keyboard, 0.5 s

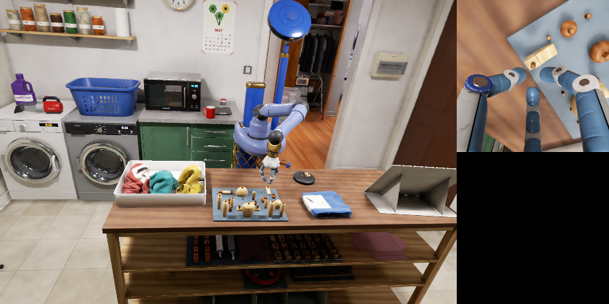R 273 780 1278, 0 100 1, -81 0 -58, 21, tips 0 -18 147, 16 9 147, -16 10 147. Base. Camera 860, 3 44 90, 100 -7 0

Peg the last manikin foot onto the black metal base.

> f4 s1
